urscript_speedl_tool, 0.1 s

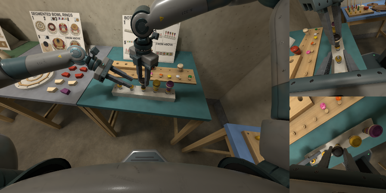R -7 364 370, -1 100 0, 70 1 -71, 40. L -83 378 378, 84 53 -11, -12 0 -99, 42. Base. Camera 471, 0 80 60, 100 0 0

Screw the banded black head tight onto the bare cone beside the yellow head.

speedl(in_tool([-0.001, 0.001, -0.019, 0.06, 0.04, 0.42]), a=5) # right
rq_move(145) # right
speedl(in_tool([0.000, 0.000, 0.000, 0.00, 0.00, 0.00]), a=5) # left
rq_move(172) # left
set_base([0.000, 0.000, 0.00])
